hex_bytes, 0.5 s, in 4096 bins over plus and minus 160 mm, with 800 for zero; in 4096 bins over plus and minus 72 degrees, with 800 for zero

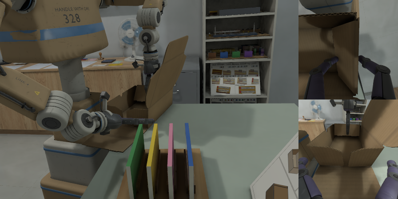R -102 329 767, 41 31 86, 90 0 -44, 126, tips 0 -101 127, 0 101 130. L -6 325 980, 0 100 0, 42 0 91, 49, tips 0 33 145, 0 -33 147. Base. Camera 1169, -2 33 94, 100 7 0

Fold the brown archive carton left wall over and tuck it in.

7FF7FF7E08007F97FF00080080080080080080081381F8E58008008009FA8007FE80F8008107FE800800800
